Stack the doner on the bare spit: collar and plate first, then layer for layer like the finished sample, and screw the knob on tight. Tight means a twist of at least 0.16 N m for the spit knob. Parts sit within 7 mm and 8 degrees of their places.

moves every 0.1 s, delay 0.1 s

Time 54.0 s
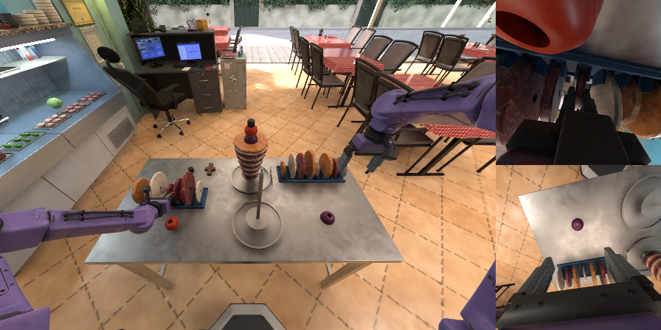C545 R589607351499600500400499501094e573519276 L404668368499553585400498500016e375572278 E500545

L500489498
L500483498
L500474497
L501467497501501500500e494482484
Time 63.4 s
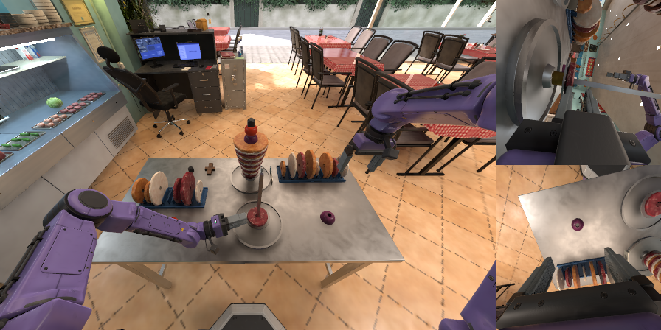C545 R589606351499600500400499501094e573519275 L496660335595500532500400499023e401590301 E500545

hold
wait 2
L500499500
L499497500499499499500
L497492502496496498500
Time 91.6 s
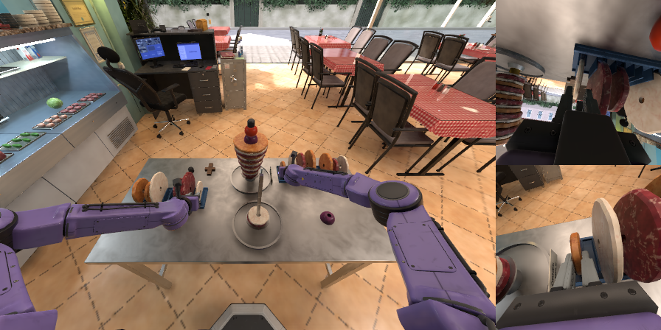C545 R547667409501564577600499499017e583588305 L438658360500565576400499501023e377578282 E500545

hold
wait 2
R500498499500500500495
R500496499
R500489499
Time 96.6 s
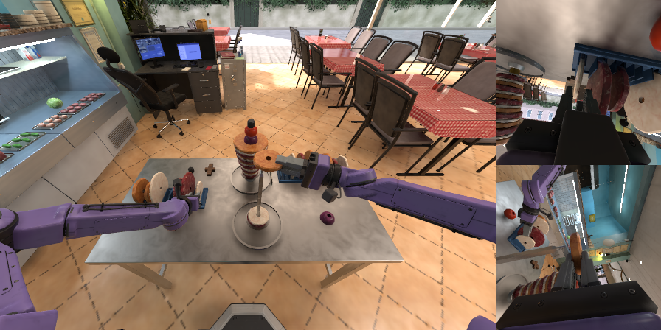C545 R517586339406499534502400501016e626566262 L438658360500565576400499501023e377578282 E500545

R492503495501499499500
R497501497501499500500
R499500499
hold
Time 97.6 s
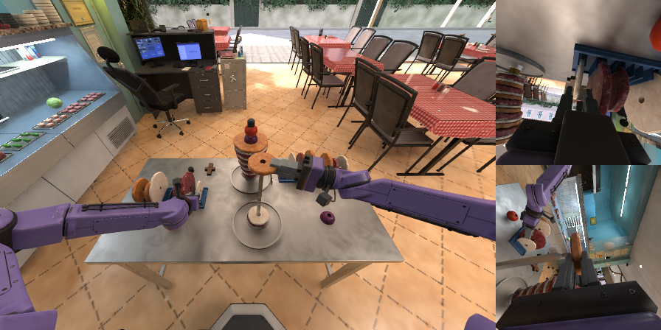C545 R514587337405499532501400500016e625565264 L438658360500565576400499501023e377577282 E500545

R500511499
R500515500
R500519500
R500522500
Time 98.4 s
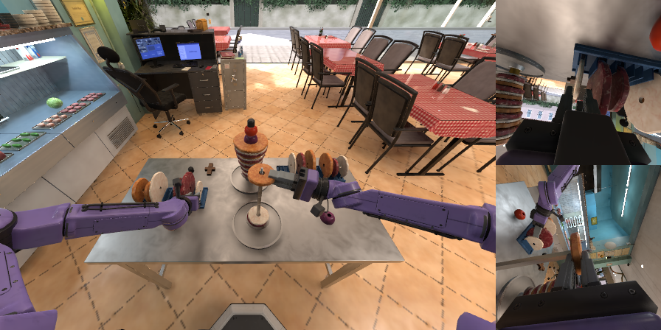C545 R513600337405499532501400500016e624569267 L438658360500565576400499501023e377577282 E500545

R501534500e498515508
R501538500e496516511
R500541500e494516513
R499542500e493516514
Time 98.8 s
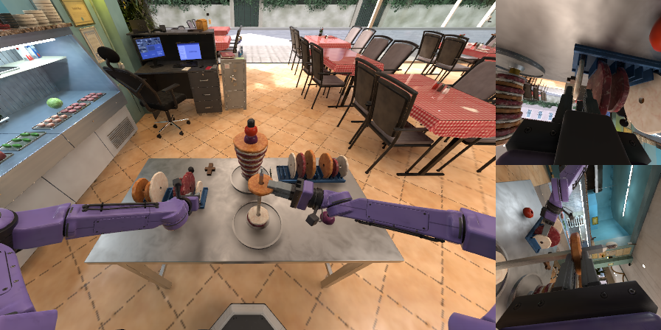C545 R514613337405499532501400500016e623575271 L438658360500565576400499501023e377578282 E500545

R500545499e492519514 Le499504499
R500545500e491520514
R500545500
R500545500
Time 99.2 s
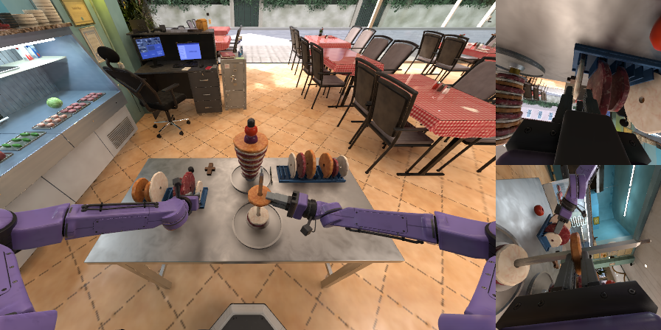C545 R514629337405499532501400500016e620581276 L438657360500565576400499501023e377578281 E500545

R500544499
R499543498
R499540498e488522509
R499535499e489521507
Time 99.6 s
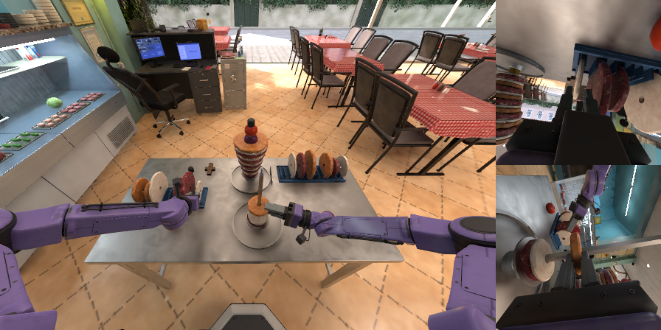C545 R513646337405499532501400500016e615588282 L438657360500565576400499501023e377578281 E500545

R500527500
R501519500
R501510500
R501505500
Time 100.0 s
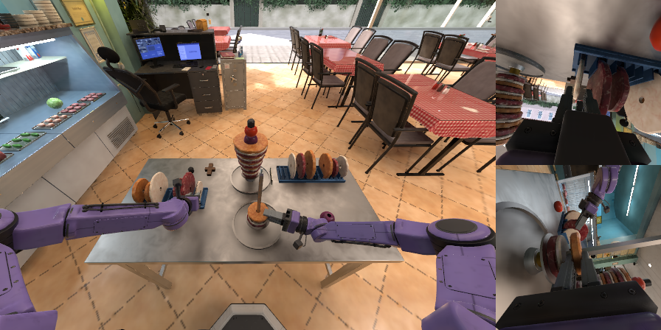C545 R513656337405499532501400500016e611595284 L438658360500565576400499501023e377578281 E500545

hold
hold
hold
R499498499500500500514
R499496499500500500508
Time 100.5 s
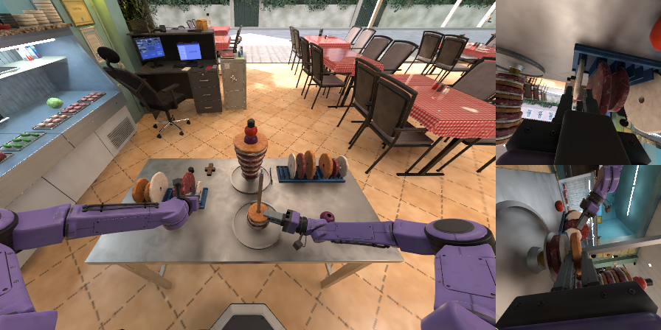C545 R514657337405499532501400500016e611596285 L438658360500565576400499501023e377578281 E500545

hold
R501500500
R502500500
R504500499
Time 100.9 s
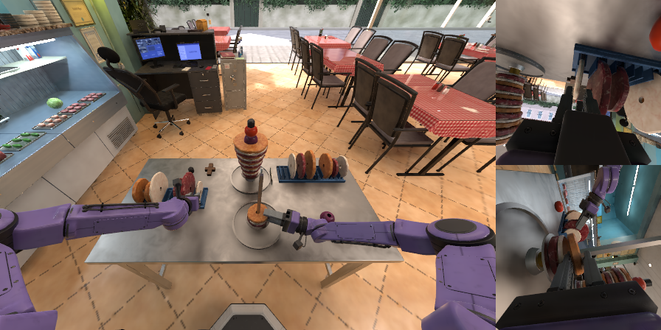C545 R513656337405499532501400500024e611595285 L438658360500565576400499501023e377578282 E500545

R509500497
R514500495
R517500494
R517500494
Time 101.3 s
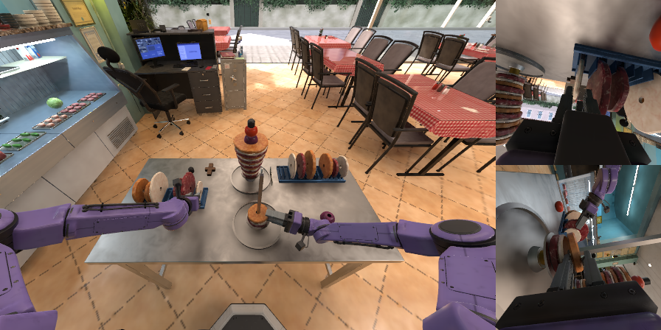C545 R516656336405499532501400500024e613595283 L438658360500565576400499501023e377578281 E500545

R513500496
R508499498
hold
hold
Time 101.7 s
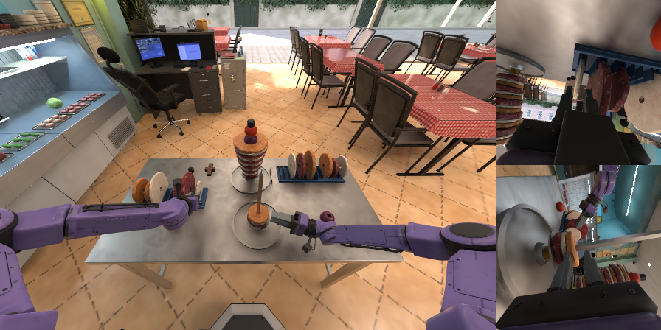C545 R521656335405499532501400500024e615593281 L438658360500565576400499501023e377578282 E500545

hold
R502498500499501500500
R503496501498502500505e505499494
R506490503495504501500e508495491
R508485505491506501500e511490487
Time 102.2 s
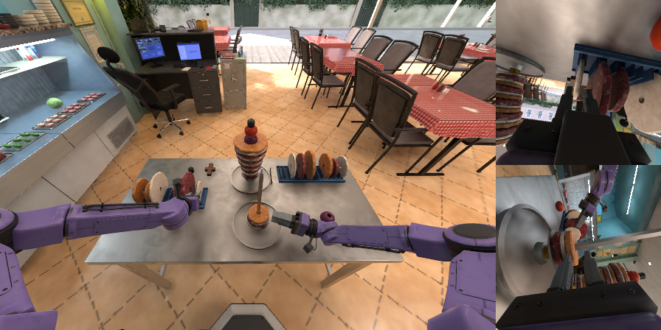C545 R522655335406500533501400501026e616593280 L438658360500565576400499501023e377578281 E500545

R513480507487509501500e515485482
R517479509485511501500
R526482515485513501500
R534485522486515501500
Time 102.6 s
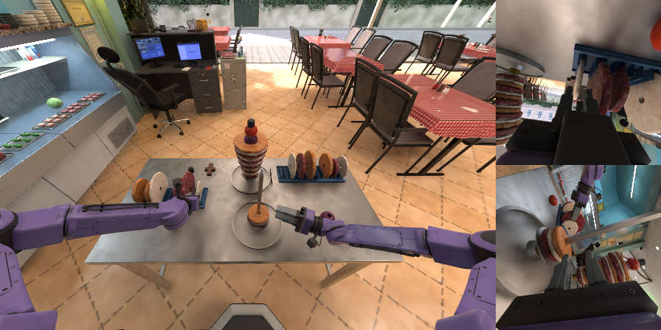C545 R526649337410504543503401516029e621588274 L438658360500565576400499501023e377578281 E500545

R542492527487516501500
R547496530488517501500
R551498532489517500500e509495479
R552498533489518500500
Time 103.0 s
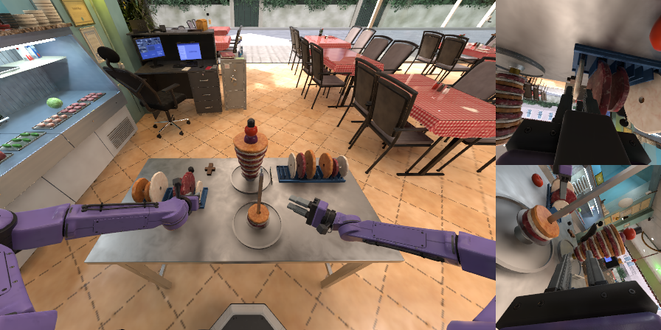C545 R541645346420512558509405531029e625583266 L438658360500565576400499501023e377578281 E500545

R552498533489518500500
R549499532489518501500
R546500531489518502500
R542502527489517504500
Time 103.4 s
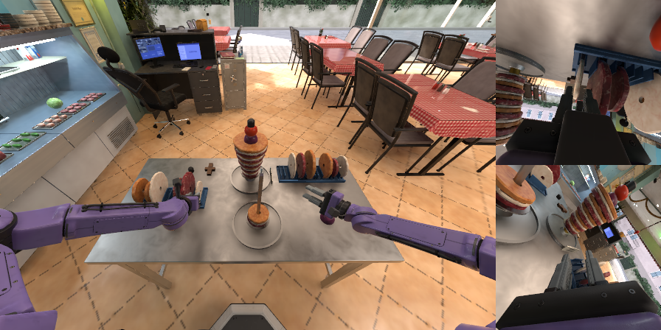C545 R560644359435521573518411542029e627581260 L438658360500565576400499501023e377578281 E500545

R535502523490516507500
R530501520490515509500
R525500517491515511500
R524500516492515512500
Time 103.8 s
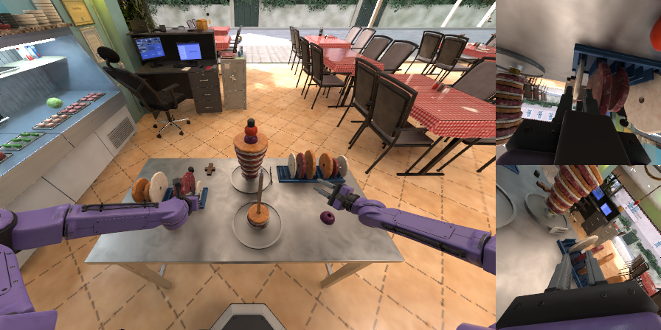C545 R574645368449527581534419548029e627580260 L438658360500565576400499501023e377578281 E500545

R523502515492515513500
R523502515492515513500e499503501
R522502515492515513500e499504502
R523502515492515513500
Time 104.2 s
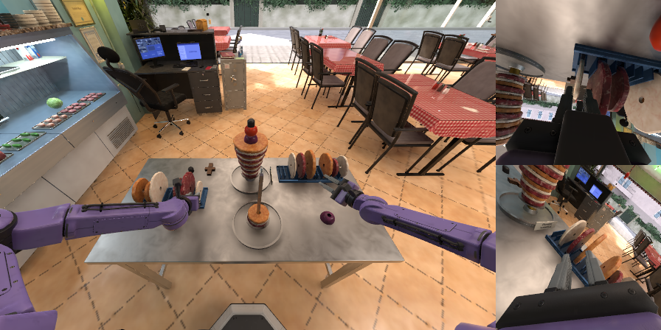C545 R583646374460529587556432548029e627581261 L438658360500565576400499501023e377578281 E500545

R523502516492515513500
R523502515492515513500
R523502515491515513500
R524503515491515512500
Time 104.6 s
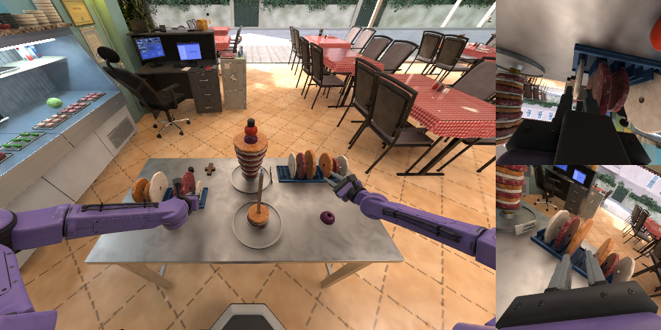C545 R592647379472532590575449542029e626581263 L438658360500565576400499501023e377578281 E500545

R524503515492515512500
R523503515492515512500
R523502515492515513500
R522503515491515513500
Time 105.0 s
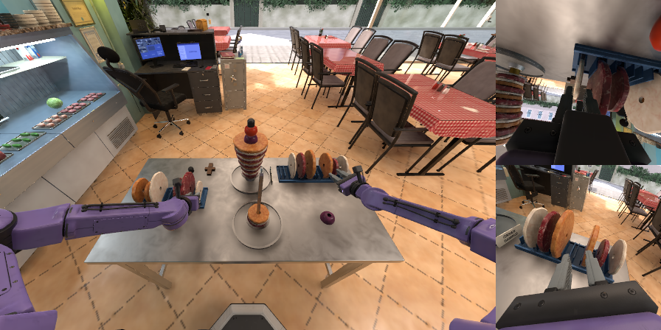C545 R601648385484539591589466530029e625579267 L438658360500565576400499501023e377578281 E500545

R522504514491515513500
R522503514492515512500
R522504513492514512500
R520506513492514512500
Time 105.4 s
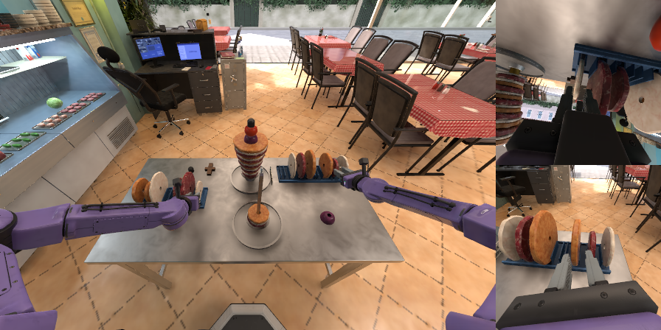C545 R609649390493547588598485515029e621575273 L438658360500565576400499501023e377578281 E500545

R516511514494511509500
R511515515496508506500
R506519513497504503500
R503519511
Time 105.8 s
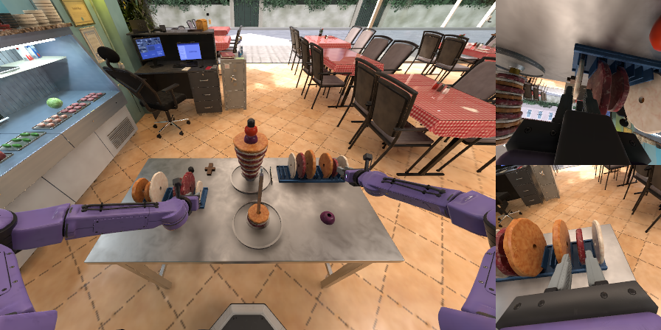C545 R615653395500553585600498502029e617575280 L438658360500565576400499501023e377578281 E500545

R501515507
R501509504500501500500
hold
hold
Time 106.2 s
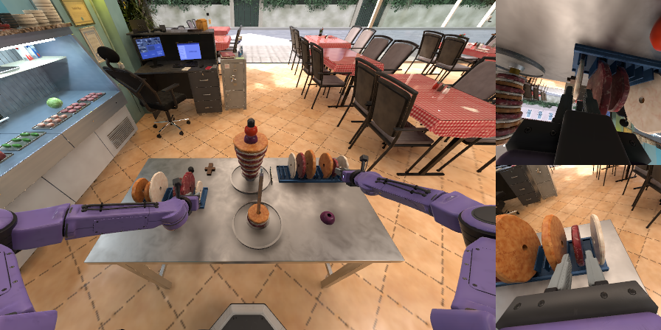C545 R616658399500554584600500500029e614580284 L438658360500565576400499501023e377578281 E500545

hold
R499500501
R499501502500500500503
R500503505
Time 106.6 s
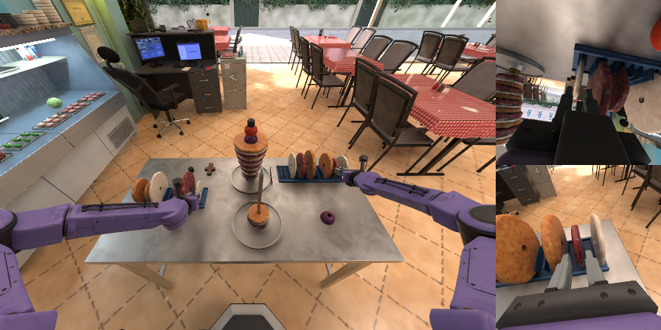C545 R616659399501554584600500499029e614581284 L438658360500565576400499501023e377578281 E500545

R500505508500500500496
R500507511
R500508513
R500509514
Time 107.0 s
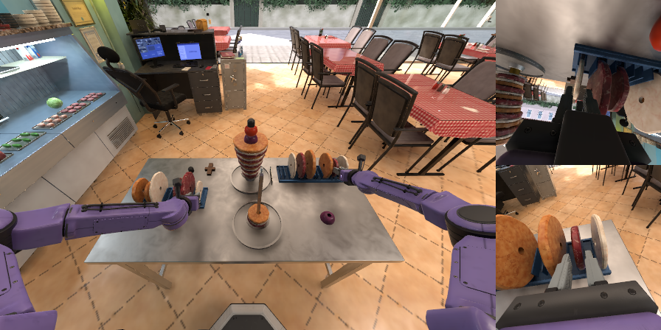C545 R616661402501554584600500500028e612584286 L438658360500565576400499501023e377578281 E500545

R501508512
R500506508
R500504505
hold
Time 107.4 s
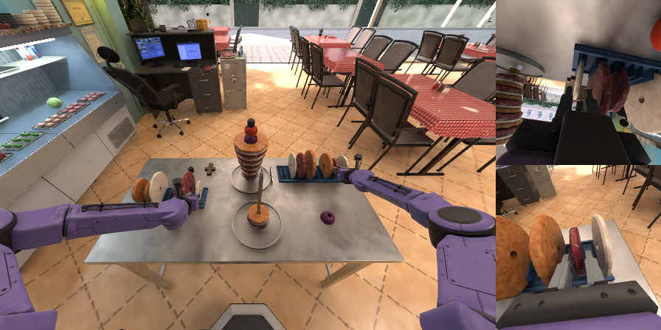C545 R616664406500555584600500500028e609590289 L438658360500565576400499501023e377578281 E500545

hold
hold
R500499500500500500495
hold
R500500500500500500495
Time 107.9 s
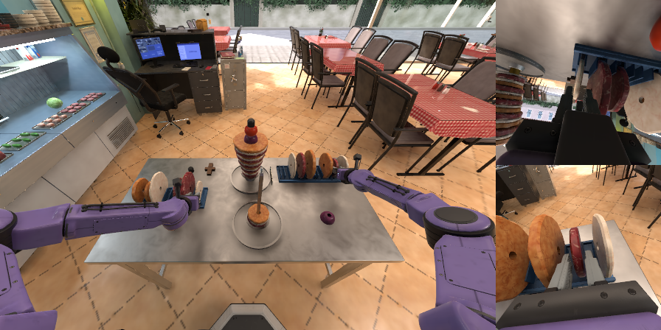C545 R616664407501554584600500500025e608591289 L438658360500565576400499501023e377578281 E500545

R500500500500500500495
R500500500500500500495
R500500500500500500495
hold
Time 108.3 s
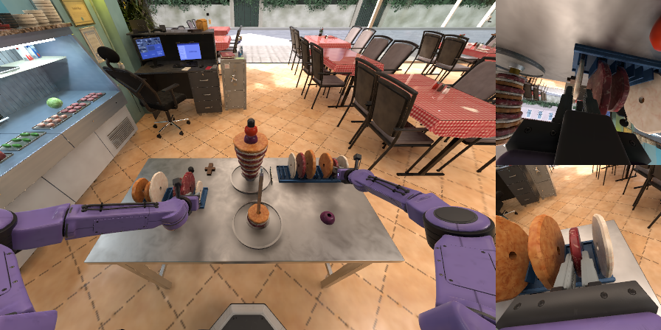C545 R616664407501554584600500500016e608591289 L438658360500565576400499501023e377578281 E500545

R500500500500500500495
R500500500500500500495
hold
R500500500500500500504
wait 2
R500498499
R499495499
R499487498
R499480497
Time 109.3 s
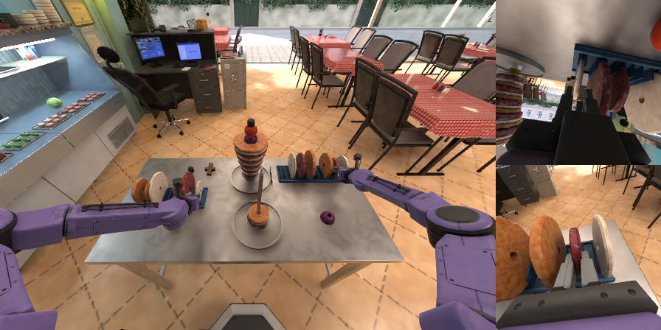C545 R616663407501555584600500500016e608590289 L438658360500565576400499501023e377578281 E500545

R500471494501499500500
R500465489501498500500
R500461482502496499500
R499458475503494499500
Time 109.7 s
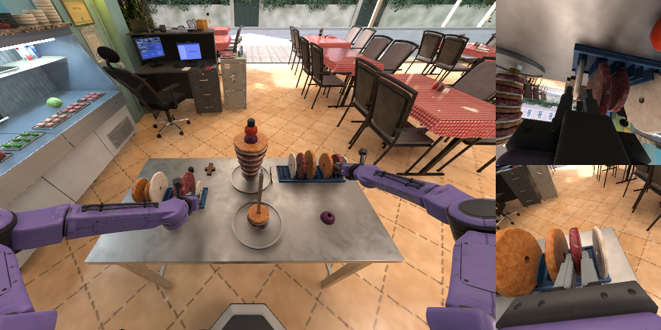C545 R616652404500554584600499501016e611580287 L438658360500565576400499501023e377578281 E500545

R498456468504491498500
R495454464504489498500
R487457465505487498500
R478461470507485498500
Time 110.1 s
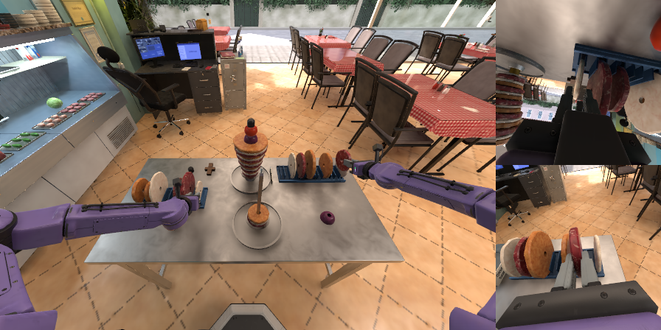C545 R615636392492550586599496512016e620568274 L438658360500565576400499501023e377578281 E500545

R469467475508483498500
R463470478509482497500
R460472479510481497500
R459471480510480497500
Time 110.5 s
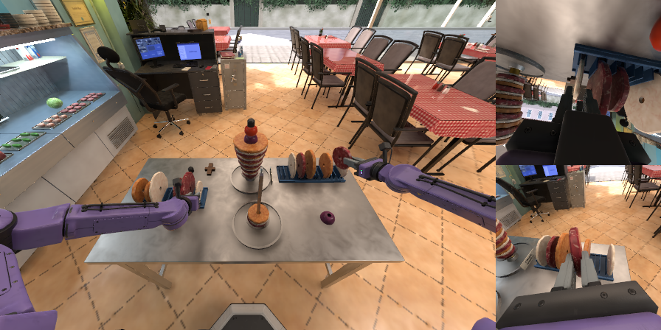C545 R603624383475542587594491532016e627569259 L438658360500565576400499501023e377578281 E500545

R460471480510480498500
R460471480511480498500
R460472480511481498500
R460472479511481497500
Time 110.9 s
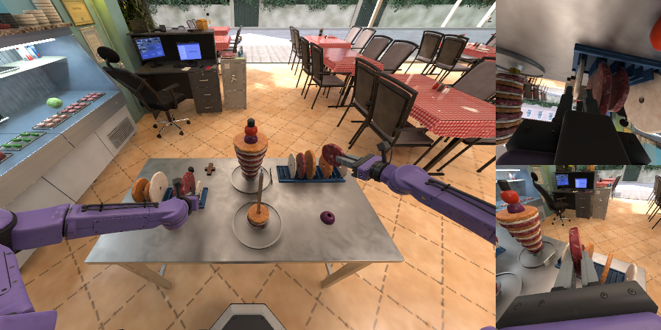C545 R588614376455532583584483552016e630576251 L438658360500565576400499501023e377578281 E500545

R460472479510481497500
R460474480511481497500
R463477482512483496500
R467480484514485495500
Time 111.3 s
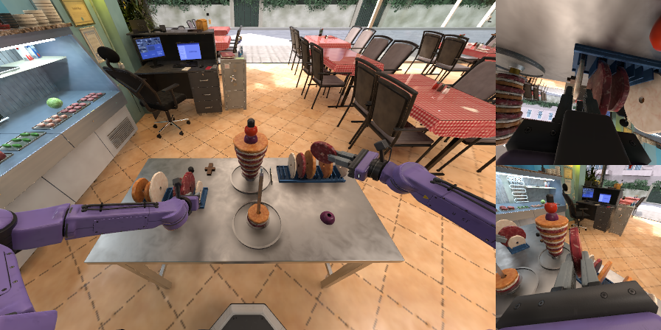C545 R574605369437524574568472567016e630578248 L438658360500565576400499501023e377578281 E500545

R470483485516487493500
R473485486518489493500
R475487486518490493500
R477488487518491493500
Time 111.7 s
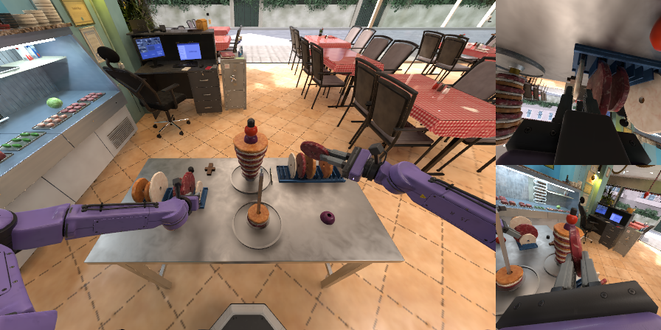C545 R562598363427515567554452569016e630578248 L438658360500565576400499501023e377578281 E500545

R476488487518491493500
R475489487518491492500
R475489486518491492500
R476489486518491493500
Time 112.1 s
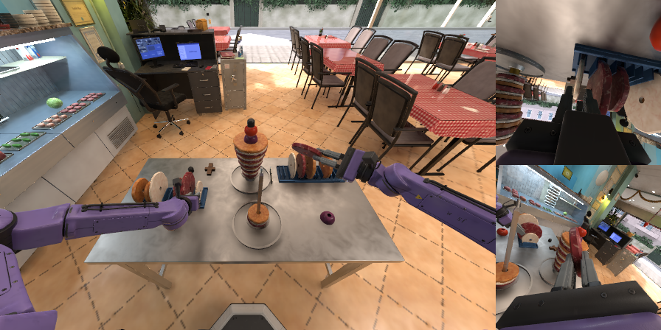C545 R553594359421508561540432561016e630578249 L438658360500565576400499501023e377578281 E500545

R477490487518491493500
R477490487518491493500
R476490487518491492500
R477491486517491493500
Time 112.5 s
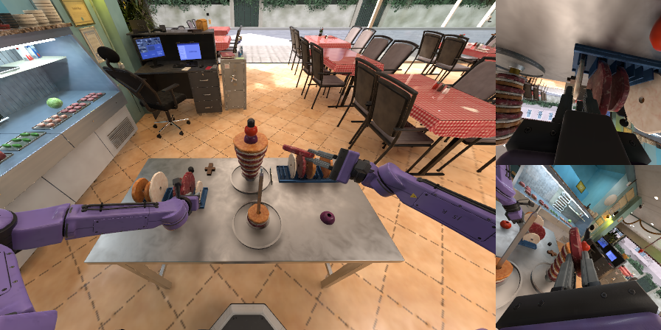C545 R544590354415503553526416548016e630577251 L438658360500565576400499501023e377578281 E500545

R477490486517491493500
R477490486518491493500
R476490486518491492500
R476490485518491493500e498499510
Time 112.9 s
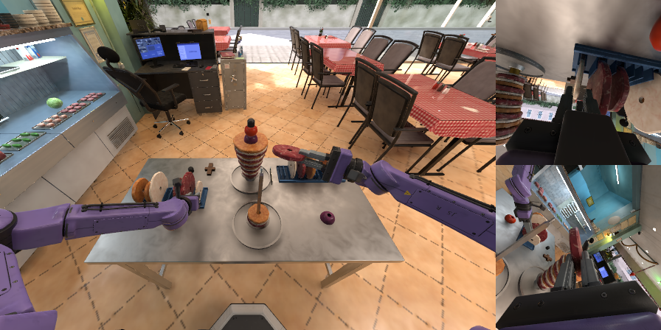C545 R535587348410501543513405529016e629576254 L438658360500565576400499501023e377578281 E500545

R475492485517491493500e497500511
R475494485515492495500
R473498485512493496500
R472503484510494498500
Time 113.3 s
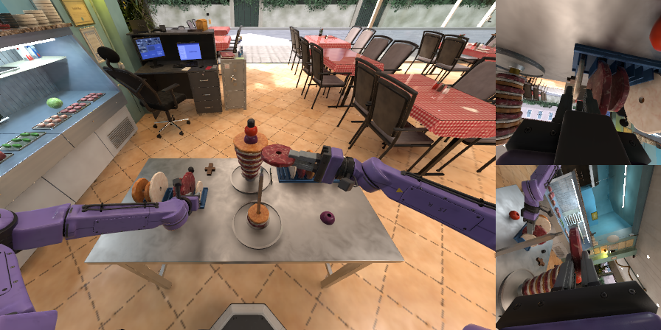C545 R526584343406501533502400509016e628576257 L438658360500565576400499501023e377578281 E500545

R475506486507496499500
R479506488505497500500
R486504492
R491502495
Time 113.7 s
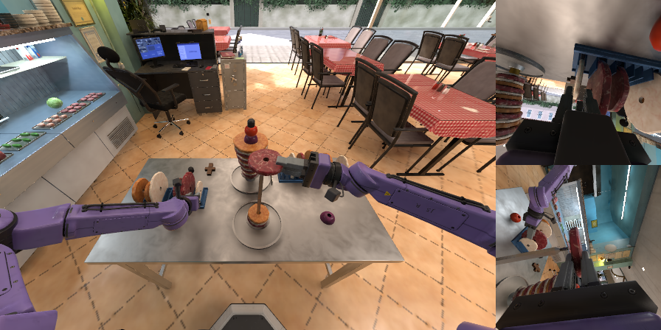C545 R517586338404500528500400501016e627576261 L438658360500565576400499501023e377578281 E500545

R496501498501499501500
R499500499
hold
R500499499500500500500
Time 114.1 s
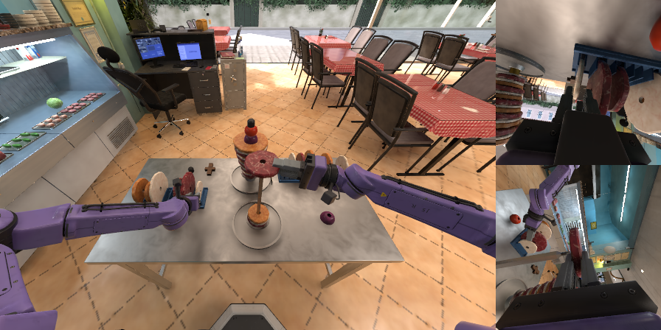C545 R515587337404499527501400500016e626576263 L438658360500565576400499501023e377578281 E500545

hold
hold
R501500500
R501501500
R501503499
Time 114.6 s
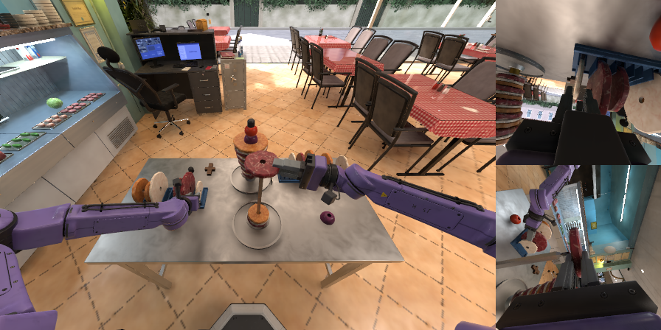C545 R515587337404499527501400500016e626576263 L438658360500565576400499501023e377578281 E500545

R500505498
R500510498
R500515499
R500520499
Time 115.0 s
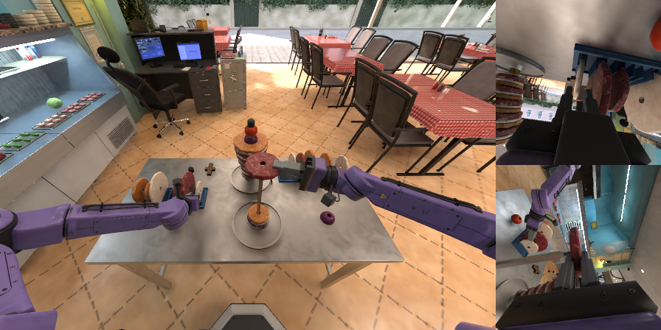C545 R515589337404499527501400500016e627577263 L438658360500565576400499501023e377578281 E500545

R499523499
R500523499
R500524500
R500528500
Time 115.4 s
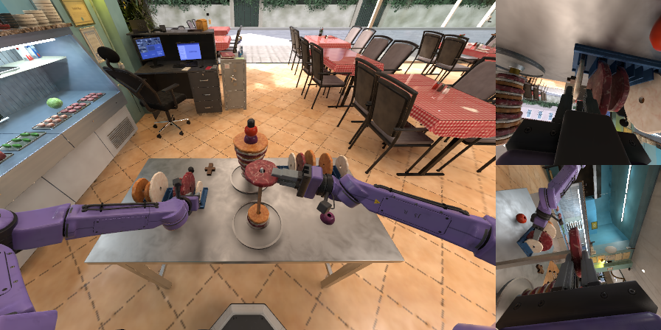C545 R515597337404499527501400499016e626579264 L438658360500565576400499501023e377578281 E500545

R500532501
R500537501
R500542501
R499545500
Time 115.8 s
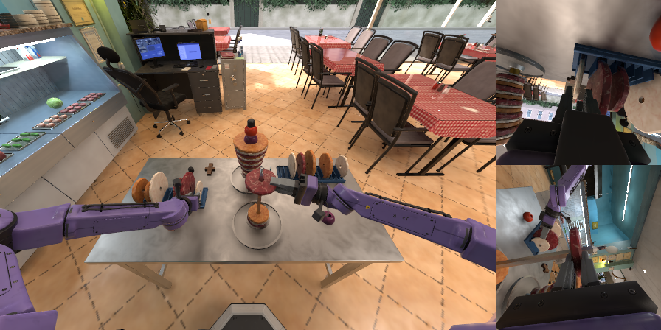C545 R515609337404499527501400500016e625583266 L438658360500565576400499501023e377578281 E500545

R500547500
R501547500
R501546500
R501547500
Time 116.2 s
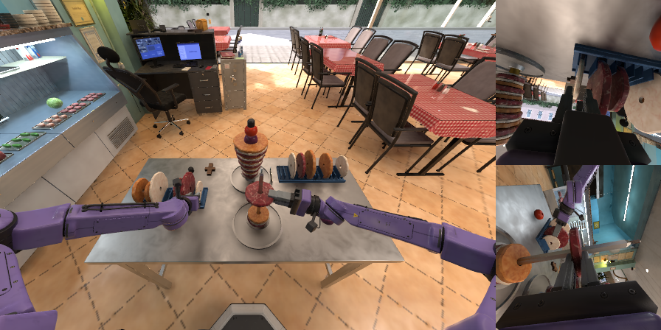C545 R515626337404499527501400500016e622590270 L438658360500565576400499501023e377578281 E500545

R500547499
R499543499e490523507
R499538498
R500529499
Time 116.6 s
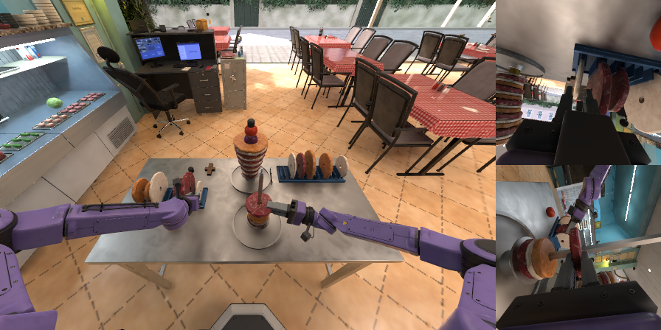C545 R515643337404499527501400500016e619597274 L438658360500565576400499501023e377578281 E500545

R501520499
R500511499
R500505499
hold
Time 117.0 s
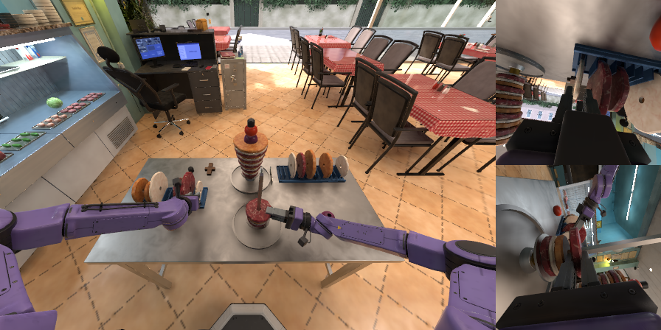C545 R515652337404499527501400500016e616602275 L438657360500565576400499501023e377578281 E500545

R500500500
hold
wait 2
R500498499500500500515
R500496500500500500508
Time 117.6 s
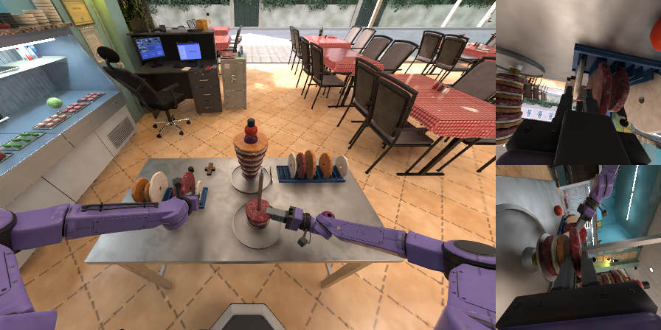C545 R515652337404499527501400500016e616602275 L438657360500565576400499501023e377578281 E500545

hold
R501500501
R502500500
R504499498
